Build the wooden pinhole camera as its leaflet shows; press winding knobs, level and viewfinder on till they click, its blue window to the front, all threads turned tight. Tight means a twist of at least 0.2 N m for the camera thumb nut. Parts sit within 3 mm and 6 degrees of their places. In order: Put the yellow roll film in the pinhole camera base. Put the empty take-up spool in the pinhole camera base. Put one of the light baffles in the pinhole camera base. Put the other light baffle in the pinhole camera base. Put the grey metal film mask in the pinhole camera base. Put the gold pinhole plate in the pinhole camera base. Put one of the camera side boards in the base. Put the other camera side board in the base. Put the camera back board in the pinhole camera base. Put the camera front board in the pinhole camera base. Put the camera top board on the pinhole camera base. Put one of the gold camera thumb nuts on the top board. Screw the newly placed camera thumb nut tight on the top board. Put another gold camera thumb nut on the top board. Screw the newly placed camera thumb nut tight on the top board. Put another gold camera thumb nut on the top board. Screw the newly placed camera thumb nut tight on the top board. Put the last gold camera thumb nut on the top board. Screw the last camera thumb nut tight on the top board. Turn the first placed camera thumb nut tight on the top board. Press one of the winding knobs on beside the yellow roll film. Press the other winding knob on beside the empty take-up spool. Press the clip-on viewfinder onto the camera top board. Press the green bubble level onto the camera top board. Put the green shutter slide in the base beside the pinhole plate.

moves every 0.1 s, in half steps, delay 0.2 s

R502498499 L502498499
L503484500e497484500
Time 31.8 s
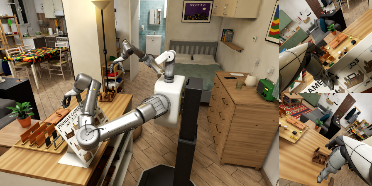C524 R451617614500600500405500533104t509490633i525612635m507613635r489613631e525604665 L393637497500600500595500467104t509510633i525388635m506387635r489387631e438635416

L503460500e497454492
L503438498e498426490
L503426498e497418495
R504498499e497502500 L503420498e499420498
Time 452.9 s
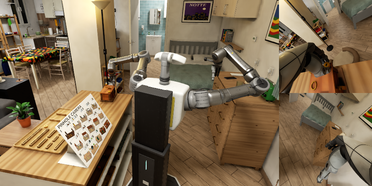C524 R651617587500600500549500587104t509490633i525612635m507613635r489613631e688605505 L431669674499600500507500400017t516466634i525434636m507433636r489454560e507588636

L497500495502602499500t496488496
L495500496500602497500t496488496
L495500496499596498500t496488496
L495500496500562500500t496488496
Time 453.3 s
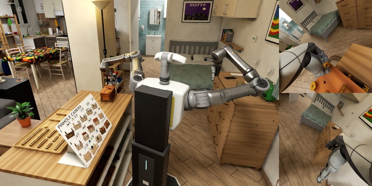C524 R651617587500600500549500587104t509490633i525612635m507613635r489613631e688604505 L431669674499600501439500420017t516466634i525434636m507433636r489454560e489590638

L498500497500526500500t496488497i499507498
Lt496488497
L497498495t496488497
Lt497491497i499505498m499506498e497498500
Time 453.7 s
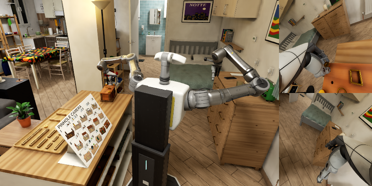C524 R651617587500600500549500587104t509490633i525612635m507613635r489613631e688604505 L431669674500600501410500456017t516466634i526434636m507433636r489454560e481596639

L497500495500498500500t499497499i500502499m500502499
L498500497500494500500t500501500i499500500m501500500
L498500497500486500500i500499500m501500500
L499500496500474500500t500501500m500499500
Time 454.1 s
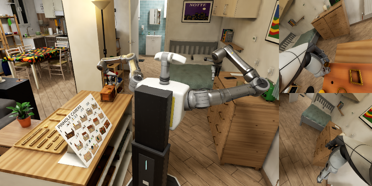C524 R651617587500600500549500587104t509490633i525612635m507613635r489613631e688604505 L431669674500600501410501456017t516466634i526434635m507432636r489454560e480595639

L500500497500444500500t500501500i500499500
L500500497500412500500t499503500i500497500m500498499e558468496
L502498496500394500500t499504500i499496500m500497499
L504494495500390500500t500502500m500497500e590472493
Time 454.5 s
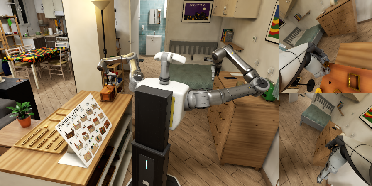C524 R651617587500600500549500587104t509490633i525612635m507613635r489613631e688604505 L431669674501600500422501438021t516468634i526431636m508430636r489454560e483594639

L504494495498390501500t500501500i500498500r500502504
L503496498500390503500m499500500r500503507e610498489
L503498498500392503500r500502508
L504498499501392502500r500501506
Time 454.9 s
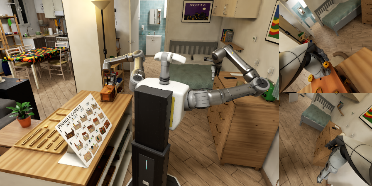C524 R651617587500600500549500587104t509490633i525612635m507613635r489613631e688604505 L431669673501600500486500401027t515471634i525428636m508427636r489454561e500588637

L503498500500396503500r500500504
L503498500500402503500
L501498502500410503500
L501500502500416503500r500500501
